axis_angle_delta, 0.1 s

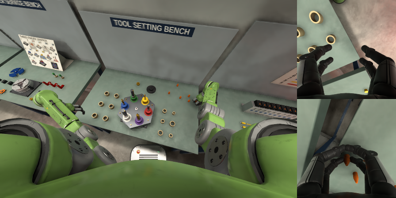R 534 -462 26, 0 0 -100, -27 96 0, 0, tips 18 -7 143, 18 3 141, -18 14 145, -18 -13 145. L 360 534 161, 0 0 -100, -71 71 0, 71, tips 18 43 146, 18 -43 147, -18 -43 147, -18 43 147. Base. Head 0 60. Camera 101 0 860, 50 0 -87, 0 -100 0

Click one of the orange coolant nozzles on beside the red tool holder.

right position: -0.9 2.1 1.9; rotation: 0.01 0.04 1.00 1.5; thumb: 0.0 1.3 -0.7; index: 0.0 -1.8 -1.1; middle: 0.0 -3.1 -1.7; ring: 0.0 3.0 -1.7
left position: 0.0 0.0 0.0; rotation: -0.99 -0.16 -0.01 0.1; gripper: 7.1; index: 0.0 0.0 0.0; middle: 0.0 0.0 0.0; ring: 0.0 0.0 0.0
base: 0.0 0.0 0.0
